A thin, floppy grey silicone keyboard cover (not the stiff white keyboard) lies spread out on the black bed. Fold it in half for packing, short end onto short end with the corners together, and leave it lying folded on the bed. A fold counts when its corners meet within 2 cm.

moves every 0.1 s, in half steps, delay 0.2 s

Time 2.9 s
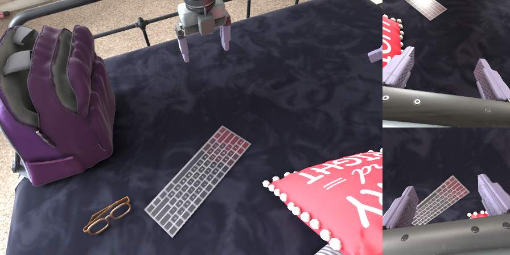C557 R494613378500600500597500526094e425530391 L592622356418557503508507599094e682537410

hold
R500494500 L500494500
R500480500e500482500 L500480500e500482500
R500464500e500464500 L500464500e500464500
R501456498e500456500 L500456500e500456500
R500456500e500456500 L500456500e500456500
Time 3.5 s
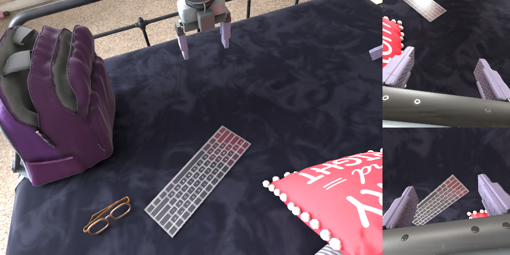C557 R494609378500600500597500526094e425526391 L592617356418557503508507599094e682533410

R500462500e500458500 L500462500e498460499
R500476500e500472500 L500476500e498472499
hold
hold
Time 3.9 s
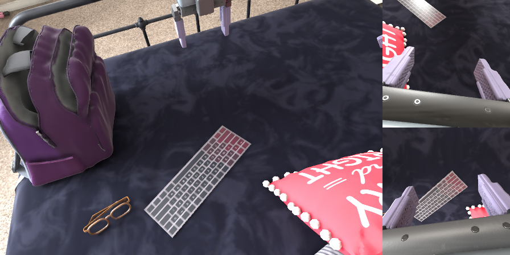C557 R494601378500600500597500526094e425518391 L592609356418557503508507599094e682525410

hold
hold
hold
hold
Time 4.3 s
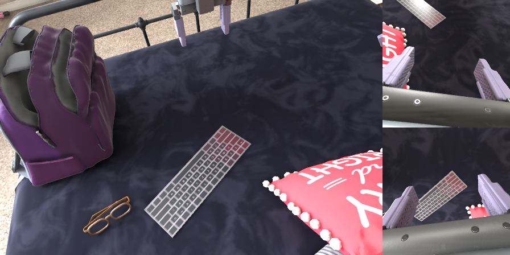C557 R494601378500600500597500526094e425518391 L592609356418557503508507599094e682525410

R506502497501500498500
R519506495501502494500
R535508490502504492500
R550512489502506488500e517538489
R564514483503508481500e519546495
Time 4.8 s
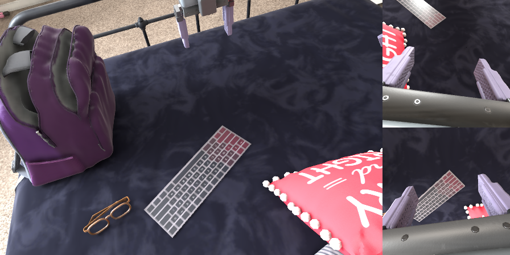C557 R498602377503600501597496525094e426520389 L592609356418557503508507599094e682525410

R575516484507510479500e522554494
R589516481509514475500e531566494
R600516480510518469500e532570504
R607514480514522467500e534578512
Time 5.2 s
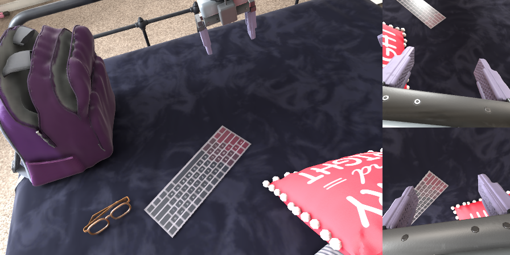C557 R514605373519598505597480516094e431533388 L592609356418557503508507599094e682525410

R608510478515528465500e543586522
R608508475519534462500e546590537
R600508473522538460500e547588551
R586510468526542462500e552586563
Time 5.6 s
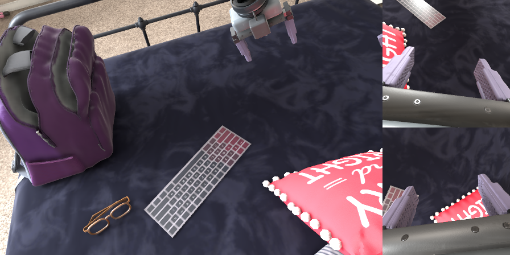C557 R538608368546588510589455492094e441551392 L592609356418557503508507599094e682525410

R571514462529550461500e555582574
R555518450532558463500e556576584
R533524441536564465500e560566590
R510534437536570468500e561554596
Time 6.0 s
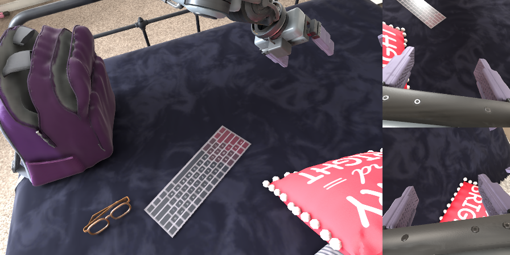C557 R554611360572569505562439451094e453569407 L592609356418557503508507599094e682525410

R484548438537572470500e560544598
R453556440538574473500e559534595
R429562442536574476500e560524590
R411570458533572482500e556516584
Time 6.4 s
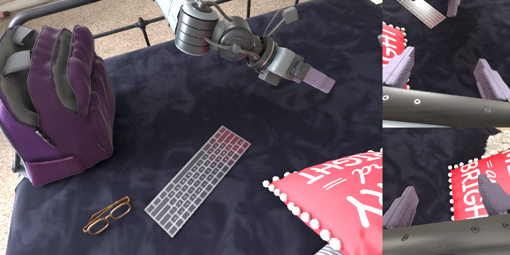C557 R552620346583553481511451414094e466579428 L592609356418557503508507599094e682525410

R404578479531568485500e552508579
R402580498530560487500e548504570
R408574513528552490500e542500560
R418566523524546495500e535496552
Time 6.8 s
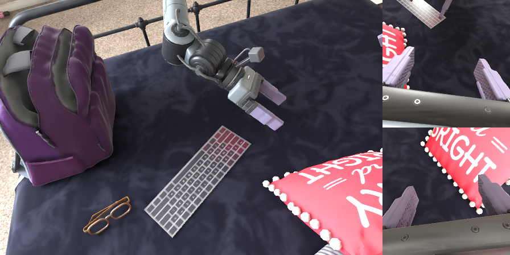C557 R531637341572551454461475411094e477582444 L592609356418557503508507599094e682525410

R433556527518536496500e529494543
R451542526514526496500e523496529
R471524516508516498500
R487510507504508500500
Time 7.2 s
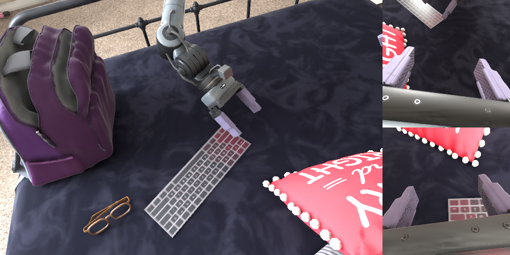C557 R516650346560556443437490423094e483581453 L592609356418557503508507599094e682525410

R496504500
hold
hold
R500502500500500500460
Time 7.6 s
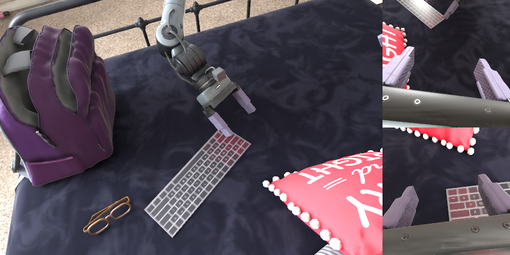C557 R515651347558557442434491425094e484581454 L592609356418557503508507599094e682525410

R494522503500500500460
R490544506500500500460e507506483
R490548506e517510477
R495544504e512508479
R496536503500500500460
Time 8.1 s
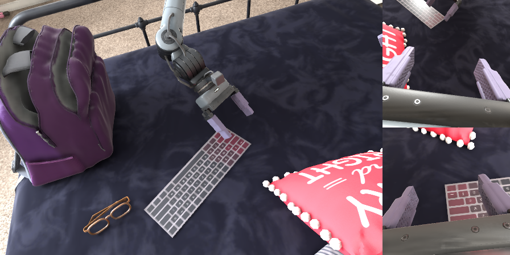C557 R513657348558557442434492425087e486582451 L592609356418557503508507599094e682525410

R497524501499500502471
R498512499
hold
hold
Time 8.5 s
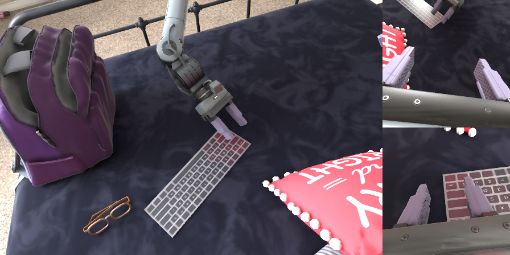C557 R512664348558557442434491425054e486582449 L592609356418557503508507599094e682525410

hold
hold
hold
R500510500501498498500
R502520501
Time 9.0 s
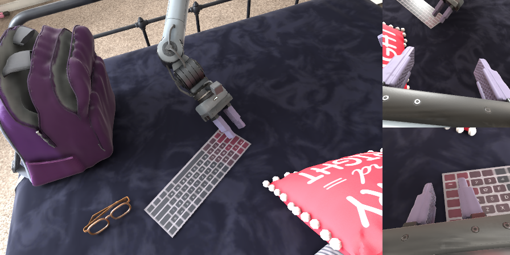C557 R512664348558557442434491425036e486582449 L592609356418557503508507599094e682525410

R500524500
R500522500502500501500
R500514500
hold
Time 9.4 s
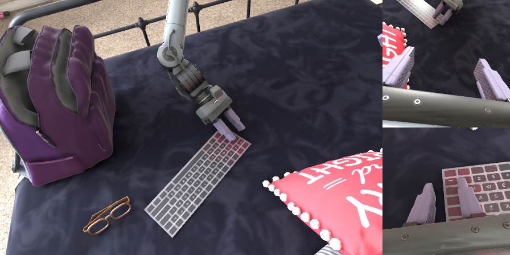C557 R512669348559557443435492425036e485583445 L592609356418557503508507599094e682525410

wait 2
R500504500
R500506500
R500508500500500500495
R499506497
R497506496502500501490
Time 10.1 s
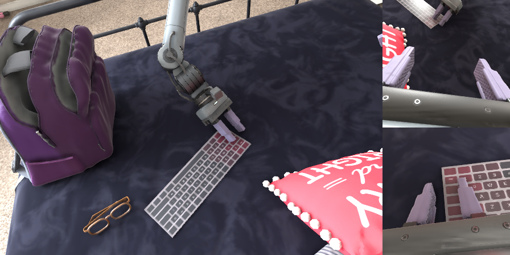C557 R512669348559557443435492425036e485583445 L592609356418557503508507599094e682525410

R496506495
R495506493501502503487
R494506494
R496506495499500502495
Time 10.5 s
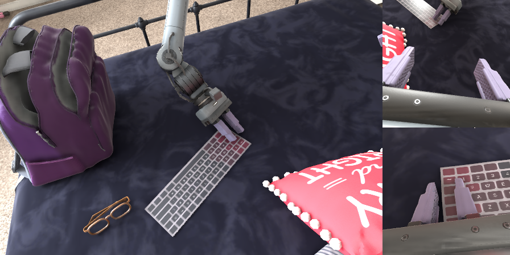C557 R512669348559557443435492425022e484583444 L592609356418557503508507599094e682525410

R494506494
R496506495502500501493
R494506494
R492506493501502503493
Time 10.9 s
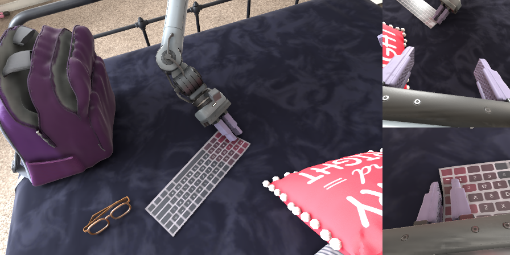C557 R512669347559556443435492425014e484583443 L592609356418557503508507599094e682525410

R490506492
R490506492501502503495
R490506492501502503495
R490506494
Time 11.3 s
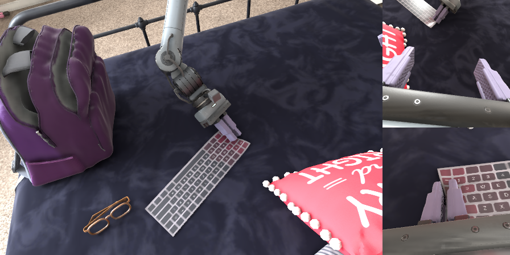C557 R511669346559556443435492425009e484583442 L592609356418557503508507599094e682525410

hold
R492504498
hold
R494506499
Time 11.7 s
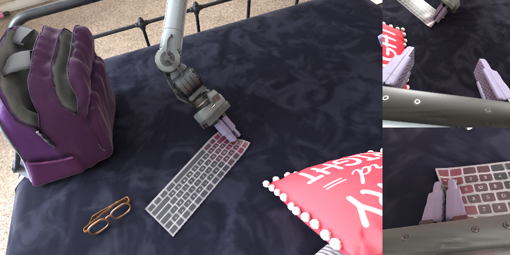C557 R511669346559556442435492425008e484583442 L592609356418557503508507599094e682525410

hold
hold
hold
hold
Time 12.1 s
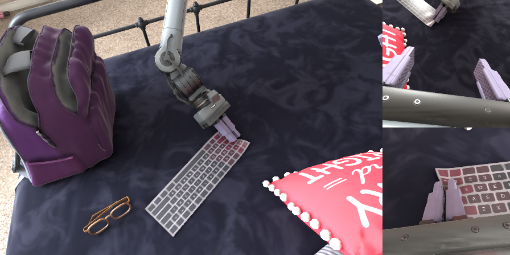C557 R511669345559556442435491425007e484583442 L592609356418557503508507599094e682525410

R492500498503506502500
R490492494506512501500
R485476490508514502500
R479458484507514504500
R469440469506516501500e523500517
R463432456506516501500e541506496
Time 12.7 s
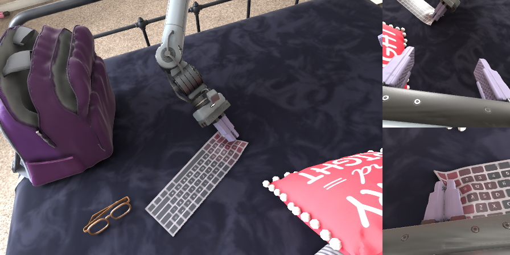C557 R509665344554559440429494430004e487583447 L592609356418557503508507599094e682525410

R455436445506516501500e553510470
R450448438506518501500e541510452 L501500498
R442460431506518501500e531510435
R437472428506516501500e530508421
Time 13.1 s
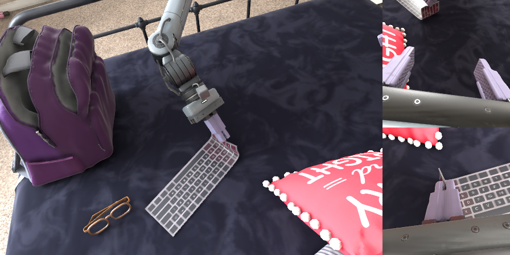C557 R500651334546563437421496439003e496585442 L592609356418557503508507599094e682525410

R438484427506516501500e527504410
R438496427506518501500e522498407
R437508428506518501500e514492409
R437518428508518502500e491490422
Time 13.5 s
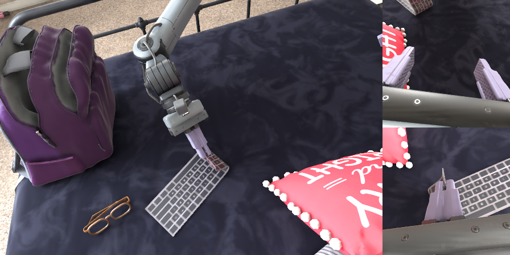C557 R486646318537566434414498449003e501586423 L592609356418557503508507599094e682525410

R439526429508518502500
R439536436506516501500
R449540449505516503500
R460536462505514503500
